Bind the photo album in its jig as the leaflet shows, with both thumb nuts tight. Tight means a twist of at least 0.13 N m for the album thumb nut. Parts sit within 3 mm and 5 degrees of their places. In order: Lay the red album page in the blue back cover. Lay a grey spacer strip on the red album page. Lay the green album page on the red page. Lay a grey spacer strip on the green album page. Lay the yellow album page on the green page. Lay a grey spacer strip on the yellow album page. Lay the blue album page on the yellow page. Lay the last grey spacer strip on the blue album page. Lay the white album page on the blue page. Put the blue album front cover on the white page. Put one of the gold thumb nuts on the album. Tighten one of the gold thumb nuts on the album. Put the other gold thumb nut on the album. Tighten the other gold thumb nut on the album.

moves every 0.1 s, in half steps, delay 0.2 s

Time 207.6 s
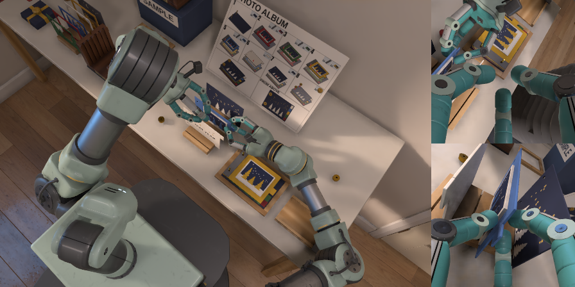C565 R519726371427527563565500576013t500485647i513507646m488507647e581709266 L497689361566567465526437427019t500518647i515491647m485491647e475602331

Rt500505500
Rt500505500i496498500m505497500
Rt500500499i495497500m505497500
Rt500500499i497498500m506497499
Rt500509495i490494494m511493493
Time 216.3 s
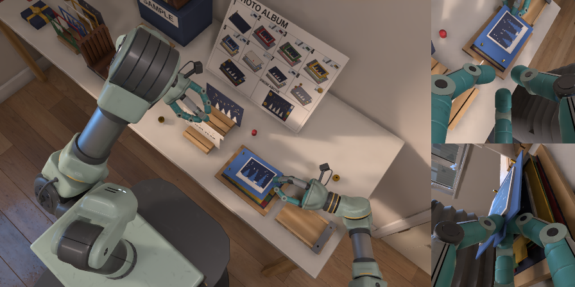C565 R553733328411514543510599487000t500493645i505505645m496505646e589705237 L498689361566567465526437427019t500518647i515491647m485491647e475602332

hold
hold
Rt500524484i473483475m528482474
Rt500510495i488493492m512492492
Rt500499500i501500500m499500500
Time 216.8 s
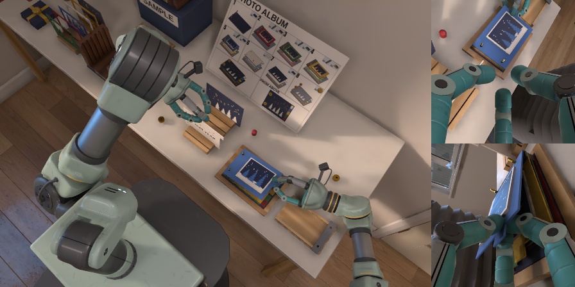C565 R553733329411516543511598486000t500493645i505505645m496505646e590705237 L498689361566567465526437427019t500518647i515491647m485491647e475602332

Rt500498500i502501500m499501500
Rt500497500i502501500m498501500
Rt500497499i503501499m497501499
Rt500492500i506503500m492503500
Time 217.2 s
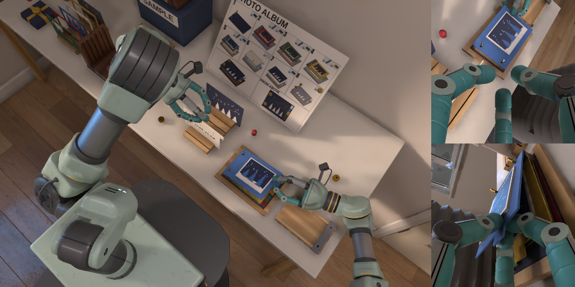C565 R553733328411516543511598486003t500490646i507506646m494506646e590705237 L498689360566567465526437427019t500518647i515491647m485491647e475602332

Rt500492500i507503501m492503500
Rt500495501
Ri504501501
hold
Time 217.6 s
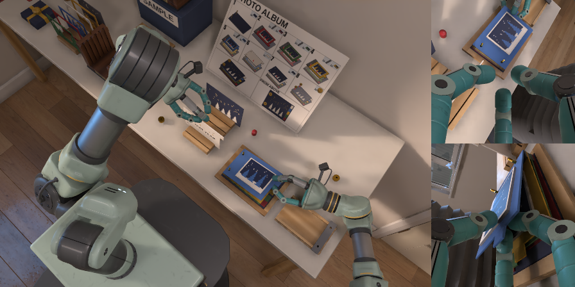C565 R553733329411516543511598486017t500482646i513509646m487509646e590705237 L498689361566567465526437427019t500518647i515491647m485491647e475602332

R499496497495500496500
R502498496493500491500m499499500
R508498490488502487500
R514498486485502483500
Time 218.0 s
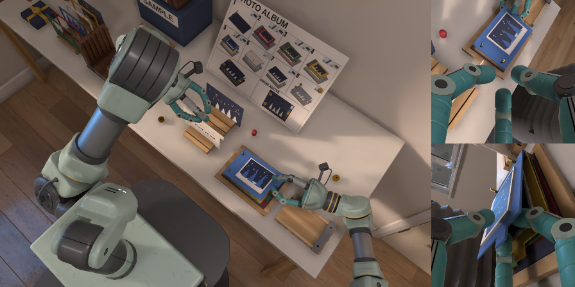C565 R553733328411518542513598485020t500482647i516509647m485510646e590704237 L498689361566567465526437427019t500518647i515491647m485491647e475602332

R521498480484500481500
R522498477484500481500e514458493
R527496470484500481500
R533492468484500481500
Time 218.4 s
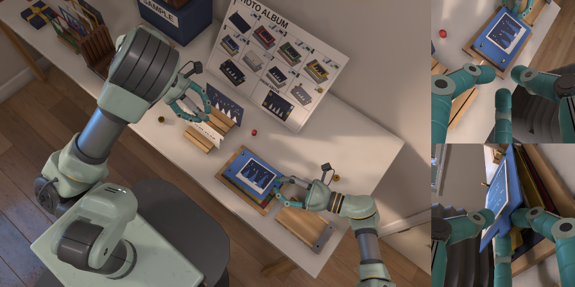C565 R556734326414530541522595477020t500482647i516509647m484509646e592699235 L498689360566567465526437427019t500518647i515491647m485491647e475602332

R526492474488500487500
hold
hold
hold
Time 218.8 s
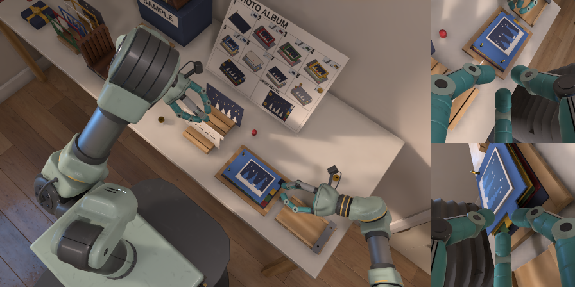C565 R561734321417540539530591470020t500482647i516509647m484509646e593693232 L498689360566567465526437427019t500518647i515491647m485491647e475602332

R498498499
hold
R500494496496500494500t500492500i507504500m493504500
R507486488492502484500t500490500i509505500m491505500
R513480479485502472500t500491500
R520476472481504466500
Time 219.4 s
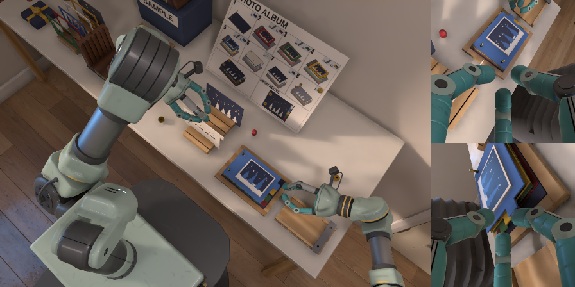C565 R562734321417542538531590469027t500478647i518511647m482510646e594692232 L498689361566567465526437427019t500518647i515491647m485491647e475602332

R523478466480504464500
R527480461480504464500
R530484458481504462500
R532486455481504462500
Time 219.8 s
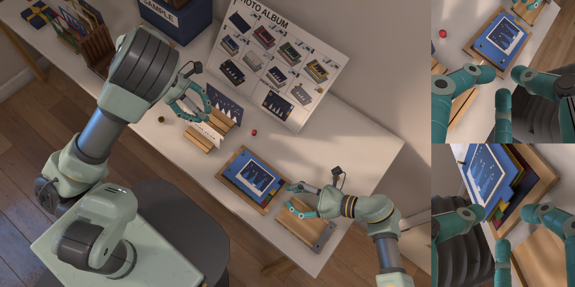C565 R565731316427559535545580460040t500471647i525514647m476514646e595683227 L498689360566567465526437427019t500518647i515491647m485491647e475602332

R532488455480504464500
R532490453480504464500
R532492453480504464500
R533494451478504463500
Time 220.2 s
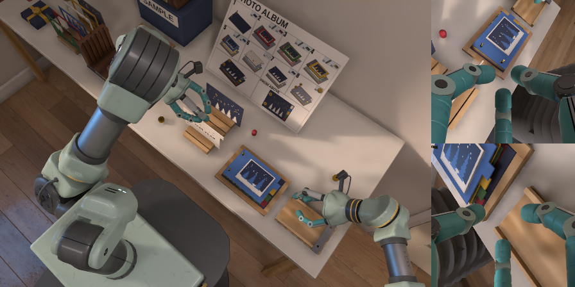C565 R571730309442576529559564451041t500471647i525514647m475514646e595676222 L498689360566567465526437427019t500518647i515491647m485491647e475602332

R530496452478504463500
R530498452478504463500
R530500454480504464500
R528502458481504462500
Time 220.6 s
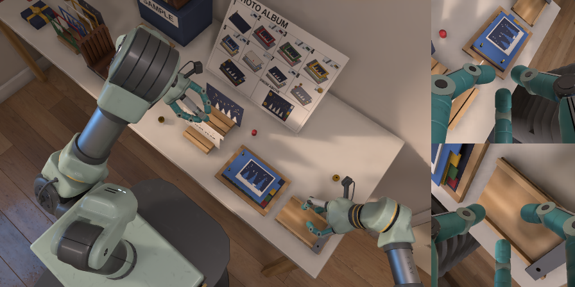C565 R577730301460589521569545443041t500471647i525514647m475514646e595670218 L498689360566567465526437427019t500518647i515491647m485491647e475602332

R525504460480504464500
R523506464480504464500
R520508467480504464500
R518508473480504464500e501476518
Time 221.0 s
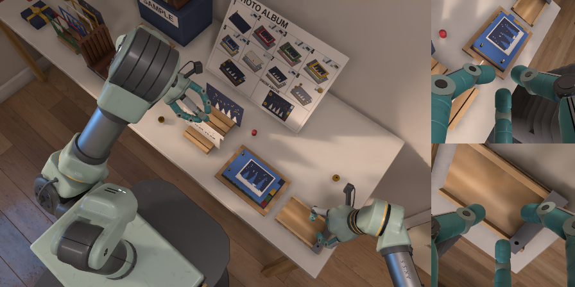C565 R583731294479597511575523438041t500471647i525514647m475514646e595667217 L498689360566567465526437427019t500518647i515491647m485491647e475602332

R515508478484504470500
R511510483489502480500
R509510489
hold
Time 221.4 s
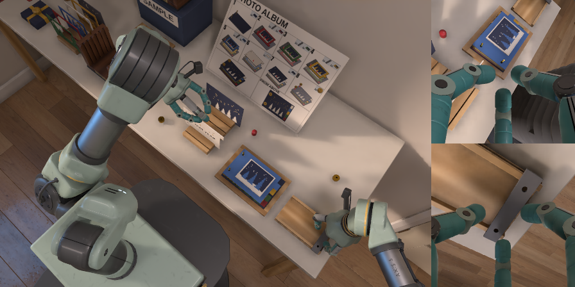C565 R587733289498600502576503435041t500471647i525514647m475514646e595664219 L498689361566567465526437427019t500518647i515491647m485491647e475602332

hold
hold
hold
hold
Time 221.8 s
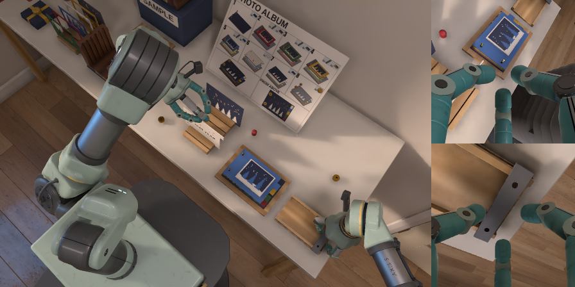C565 R588735288500600500576500435041t500471647i525514647m475514646e595664219 L498689361566567465526437427019t500518647i515491647m485491647e475602332

R496500500
R498506499
R498510499
R498512499
R498512499
R498512499
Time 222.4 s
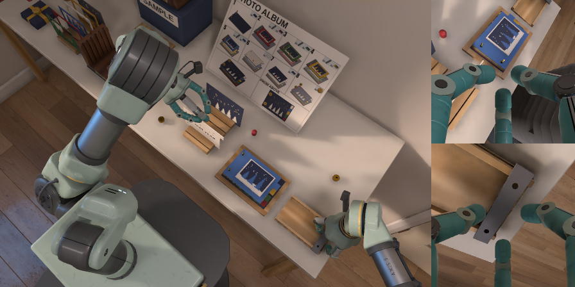C565 R588736288500600500576500435041t500471647i525514647m475514646e595665219 L498689361566567465526437427019t500518647i515491647m485491647e475602332

R498512499
R498512499
R496512498
R496512498
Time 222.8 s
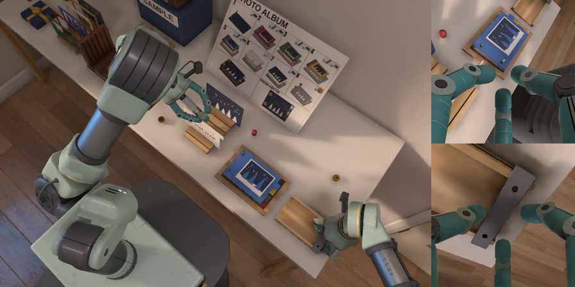C565 R588738288500600500576500435041t500471647i525514647m475514646e595666219 L498689361566567465526437427019t500518647i515491647m485491647e475602332

R496510498
R498510499
R497508501
hold
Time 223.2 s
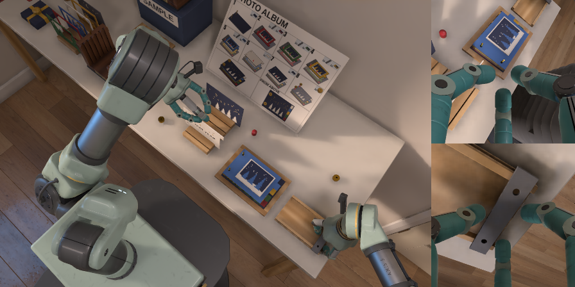C565 R588741288500600500576500435041t500471647i525514647m475514646e595667219 L498689361566567465526437427019t500518647i515491647m485491647e475602332

hold
hold
R498496499
hold
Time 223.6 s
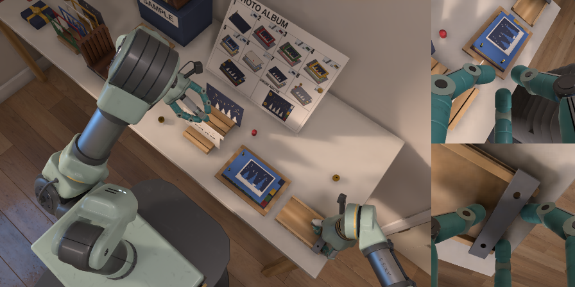C565 R588742288500600500576500435041t500471647i525514647m475514646e595667219 L498689361566567465526437427019t500518647i515491647m485491647e475602332

Rt500504500i496498500m503498500
Rt500505500m504498500
Rt500505500i496497500
Rt500505500i496497500m504498500
Rt500501500i495497500m504498500
Ri499500500
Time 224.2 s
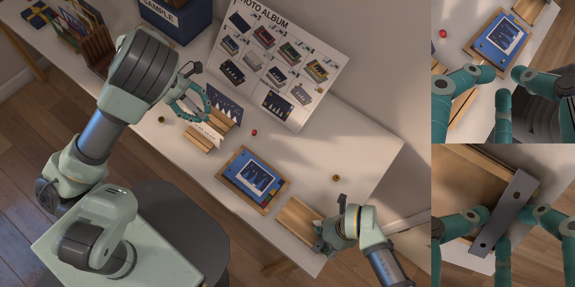C565 R588742288500600500576500435032t500476647i521512647m479512647e595667219 L498689361566567465526437427019t500518647i515491647m485491647e475602332

Rm504497500
Rm504497500
Rm504497500
Rt500503499i497498499m502498499
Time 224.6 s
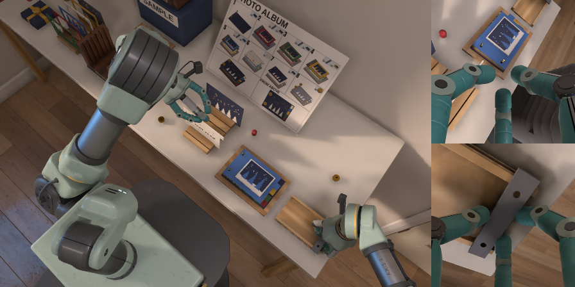C565 R588742288500600500576500435029t500476647i520512647m482511647e595667219 L498689361566567465526437427019t500518647i515491647m485491647e475602332

Rt500508497i492495496m507495496
Rt500512495i487492494m511493493
Rt500513495i487492494m512492493
R498492499i492493496m510491494
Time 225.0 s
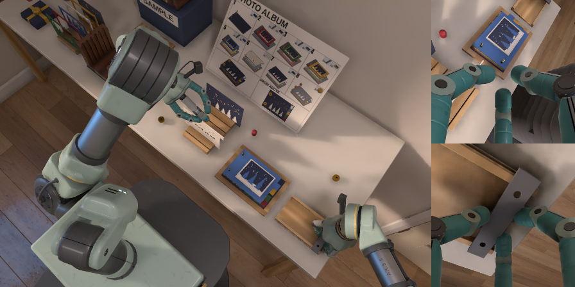C565 R588742288500600500576500435023t500477647i515510645m486510646e595667219 L498689361566567465526437427019t500518647i515491647m485491647e475602332

R496482498t500512495i497494498m505491497
R496470500t500510496i496494497m505494497
R495460502
R487452510
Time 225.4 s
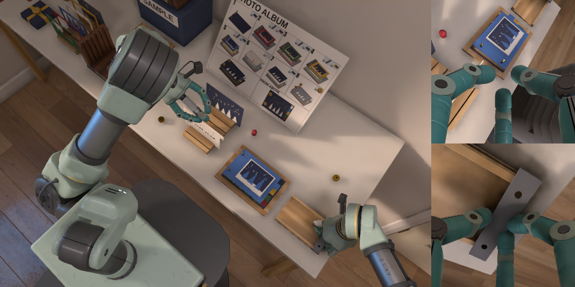C565 R588740288500600500576500435014t500479646i509508643m492508643e595667219 L498689361566567465526437427019t500518647i515491647m485491647e475602332

R473448524
R457452536
R447466545
R444478548
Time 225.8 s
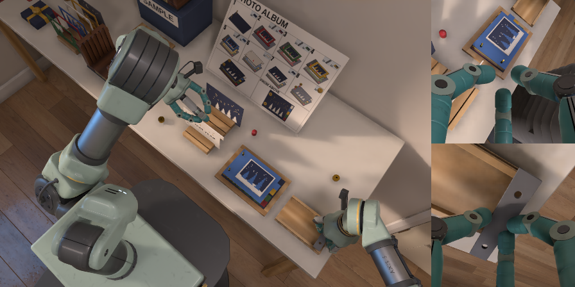C565 R585733291500600500576500435014t500478646i509508643m492509643e595663222 L498689360566567465526437427019t500518647i515491647m485491647e475602332

R441486549
R441488549
R439490549
R441492549
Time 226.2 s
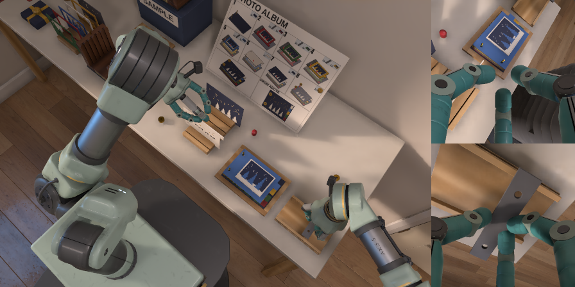C565 R576730299500600500576500435014t500478646i509508643m492508643e595662232 L498689361566567465526437427019t500518647i515491647m485491647e475602332

R440494551
R440494551500498500500i497495498m504493497
R438494552
R437492554
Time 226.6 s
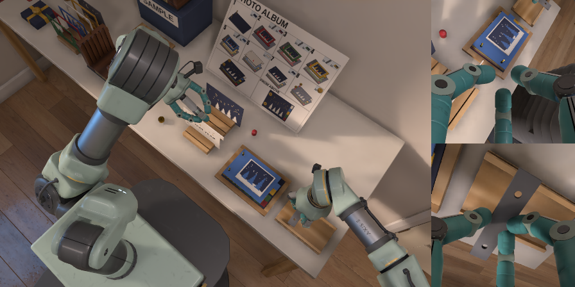C565 R567729307500600500576500435014t500478646i509508643m492508643e595661243 L498689361566567465526437427019t500518647i515491647m485491647e475602331

R437494554
R436494556499500497500
R436496556
R433496557
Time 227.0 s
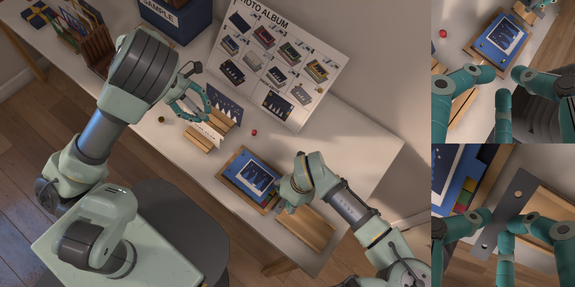C565 R557729316500600499576499435014t500478646i509508643m492508643e592661256 L498689361566567465526437427019t500518647i515491647m485491647e475602331

R433496557
R431494558
R431494558
R427496561500498500500
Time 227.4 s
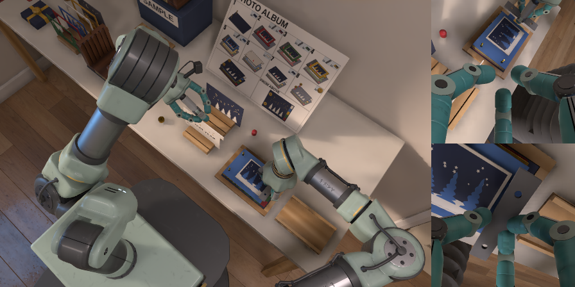C565 R547728325501600499576498435014t500478646i509508643m492508643e587661270 L497689361566567465526437427019t500518647i515491647m485491647e475602331

R427496561m504492496
R423500566
R420502569
R427508563
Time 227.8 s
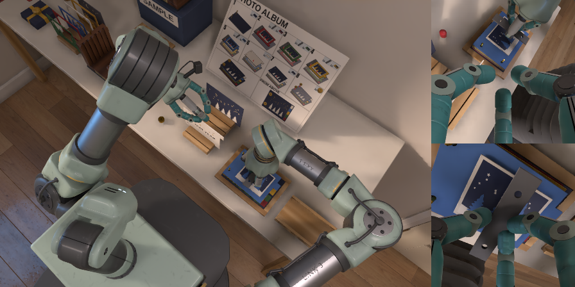C565 R535728335501600498577498436013t500478646i509508643m493508643e580661284 L497689361566567465526437427019t500518647i515491647m485491647e475602331

R444510548
R464508529
R484504513
hold
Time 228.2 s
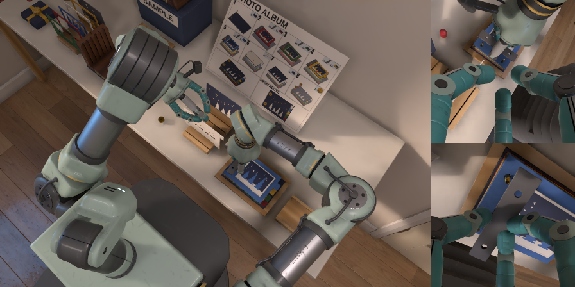C565 R525730344502600498577498436013t500478646i509508643m493508643e572662294 L497689361566567465526437427019t500518647i515491647m485491647e475602331

hold
hold
hold
hold
hold
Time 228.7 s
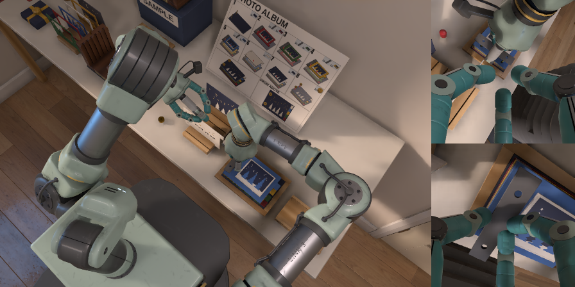C565 R524730345501600499577498436013t500478646i509508643m493508643e571663295 L497689361566567465526437427019t500518647i515491647m485491647e475602331

hold
Rm503492497
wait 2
R502500496504500502500
R500502496507502503500
R500506496514502508500
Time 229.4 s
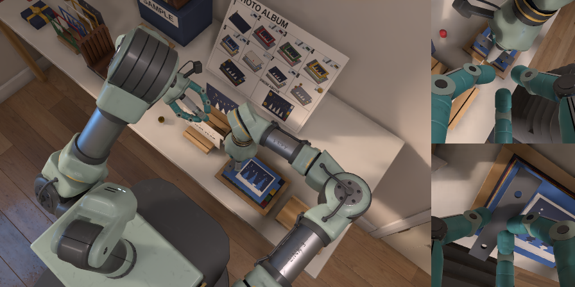C565 R524730345501600499577498436013t500478646i508508643m492508643e571663295 L497689361566567465526437427019t500518647i515491647m485491647e475602331

R500508496517502511500
R502508496519502512500
R502508496515502511500
R499504497510502506500
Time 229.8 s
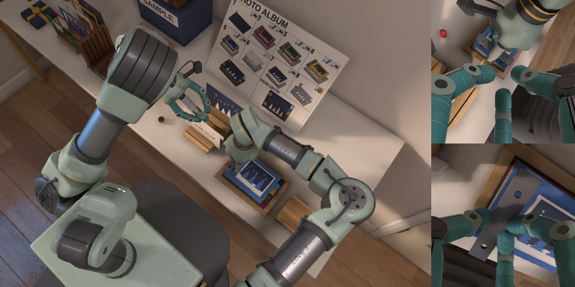C565 R524731345497600506576506435013t500478646i508508643m492508643e575667290 L497689361566567465526437427019t500518647i515491647m485491647e475602331

hold
hold
hold
hold
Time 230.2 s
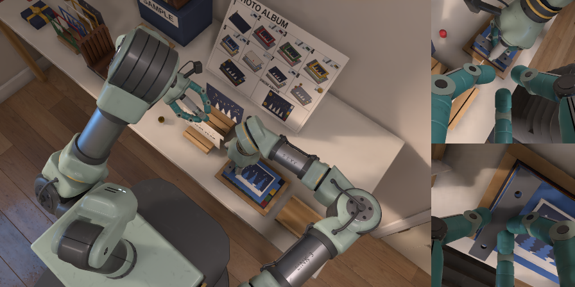C565 R525732345494599512575513435013t500478646i508508643m492508643e577669288 L497689361566567465526437427019t500518647i515491647m485491647e475602331

R499500497
R498502499499498502500
R498506499
R498506499t500511495i498494498
R499506497
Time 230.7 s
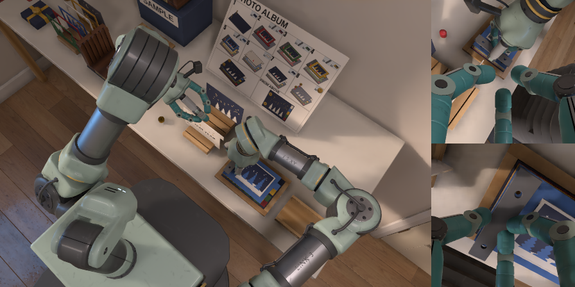C565 R524733345493599511575513436013t500478646i508508643m492508643e577669288 L497689361566567465526437427019t500518647i515491647m485491647e475602331

R499506497
R499508497
R498508499
hold
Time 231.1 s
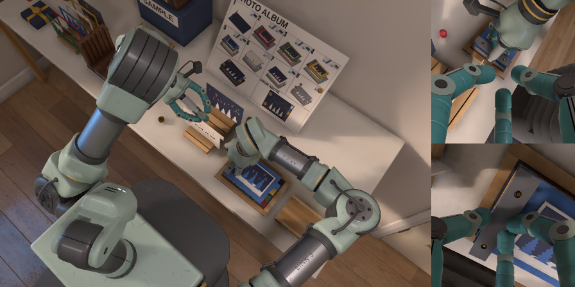C565 R524734345493599511575513436013t500478646i509508643m492508643e577670288 L497689361566567465526437427019t500518647i515491647m485491647e475602331

hold
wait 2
Rt500506498i499497499m501496498
Rt500501500i499500500m501500500
Rt500498500i501501500m499501500
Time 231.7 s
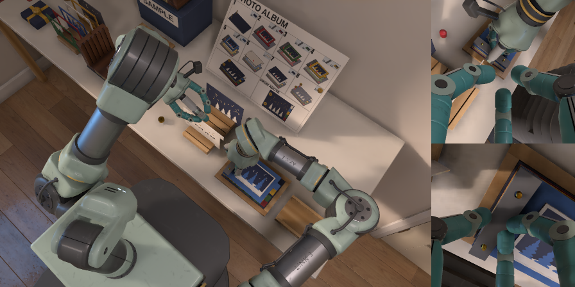C565 R524735345493599511575513436013t500478646i509508643m492508643e577671288 L497689361566567465526437427019t500518647i515491647m485491647e475602331

Rt500497499i503501500m498501500
Rt500496499i504501500m496501500
Rt500494500i510504502m489504502
Rt500496501i512504503m487505503
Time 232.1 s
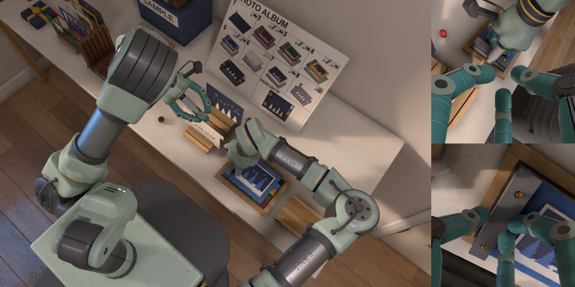C565 R524735345493599511575513436018t500475646i510509643m491509643e577671288 L497689361566567465526437427019t500518647i515491647m485491647e475602331

Rt500499501i511504503m489504503
Rt500501500m493502502
Ri504501501
R499492497m496500501
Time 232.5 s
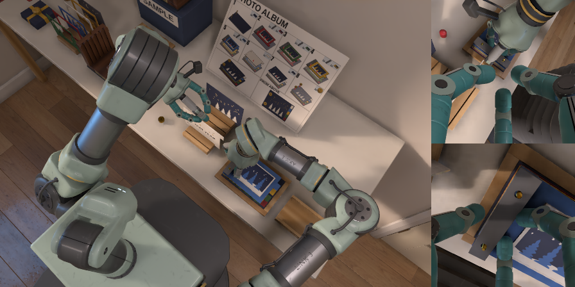C565 R524735345493599511575513436036t500471647i521513646m479514646e577671288 L497689361566567465526437427019t500518647i515491647m485491647e475602331

R499480497
R499470497m496501501
R501466498m499501500
R500472496
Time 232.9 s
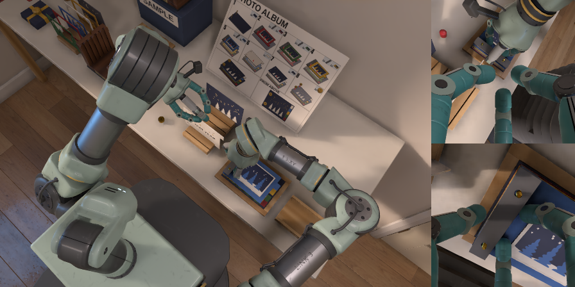C565 R524734345493599511575513436039t500472647i524514646m476514647e577669288 L497689361566567465526437427019t500518647i515491647m485491647e475602331

hold
R499490497
hold
hold
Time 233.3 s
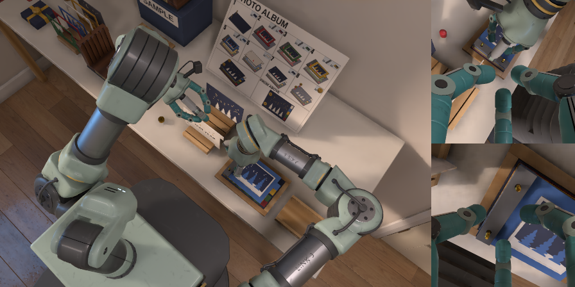C565 R524730345493599511575513436040t500472647i524514646m475514647e578667288 L497689361566567465526437427019t500518647i515491647m485491647e475602331

hold
R502486496511490500500
R503476493522480500500t500504499i496498499m505497499
R506468490530472500500t500503500i498499500m503498500
R506468490533470498500t500502499i498498499m503498499
